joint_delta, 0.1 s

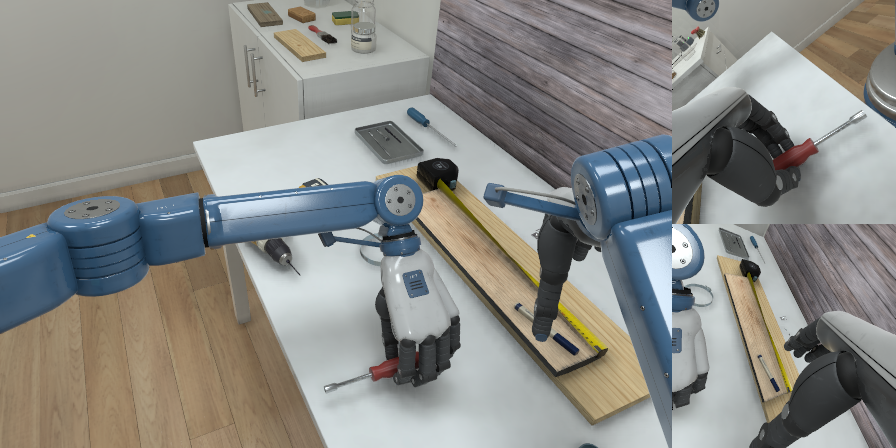R joints 51 60 -22 111 60 -95 29, 713 -449 271, 0 0 -100, 100 0 0, 136, tips 21 -15 175, 30 148 177, 6 149 178, -18 150 173, -40 147 146. L joints 78 -10 -82 46 113 -86 -85, 679 -265 46, -4 1 -100, 75 66 -2, 23, tips 23 -45 175, 31 -90 178, 6 -90 177, -17 -90 173, -40 -89 155. Torso joints 254. Camera 130 -368 787, 72 28 -63, 37 -93 0

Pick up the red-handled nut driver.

Rt500504501i500496501m500495500r500495500l500497502 L504505508508504497517485t503470489i499521493m500508497r500502500
